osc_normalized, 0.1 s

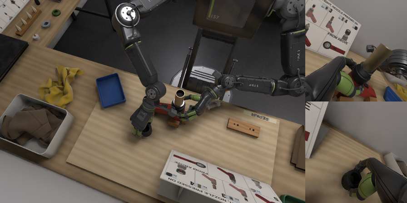R 612 -189 49, 0 0 -100, 94 -34 0, 48, tips 15 12 124, 24 76 125, 6 74 125, -10 43 56, -22 42 51. L 490 -68 130, 25 -90 -34, -96 -27 0, 52, tips 15 -16 125, 24 -82 126, 6 -84 125, -10 -43 56, -22 -42 51. Camera 857 -14 962, -38 -19 -91, -36 93 -4

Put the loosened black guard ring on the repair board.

[0.000, 0.000, 0.000, 0.000, 0.000, 0.000, 0.29, -0.008, -0.097, 0.016, 0.003, 0.054, 0.009, 0.000, 0.039, 0.010, 0.000, 0.000, 0.000, 0.000, 0.000, 0.000, 0.000, 0.000, 0.000, 0.000, 0.000, 0.000, 0.22, 0.000, 0.000, 0.000, 0.000, 0.000, 0.000, 0.000, 0.000, 0.000, 0.000, 0.000, 0.000, 0.000, 0.000, 0.000]
